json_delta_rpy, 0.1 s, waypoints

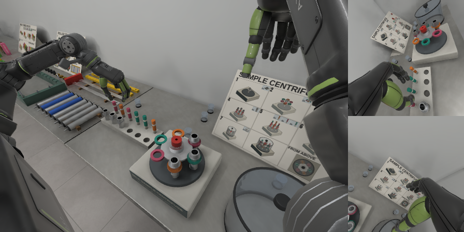R 520 -210 422, 0 0 -100, 100 0 0, 96, tips 15 -12 123, 21 106 124, 4 106 125, -13 107 122, -28 104 102. L 418 234 207, 0 -1 -100, -60 80 -1, 36, tips 15 -21 124, 23 -72 125, 6 -72 125, -10 -40 66, -22 -39 59. Base. Camera 164 -307 550, 57 54 -62, 67 -74 -3

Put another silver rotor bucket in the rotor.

{"right": {"position": {"x": 0.0, "y": -0.1, "z": -0.3}}, "left": {"position": {"x": 3.7, "y": 42.1, "z": -67.1}, "rotation": {"roll": -0.4, "pitch": -0.7, "yaw": -0.1}, "thumb": {"thumb_x": 0.2, "thumb_y": 0.7, "thumb_z": 0.1}, "index": {"index_x": -0.3, "index_y": 0.4, "index_z": -0.1}, "middle": {"middle_x": -0.6, "middle_y": -0.3, "middle_z": -0.4}, "ring": {"ring_x": 0.0, "ring_y": 0.1, "ring_z": 0.0}, "little": {"little_x": 0.1, "little_y": 0.0, "little_z": 0.1}}, "base": {"forward": 0.2, "left": 0.4, "turn_left": 0.0}}
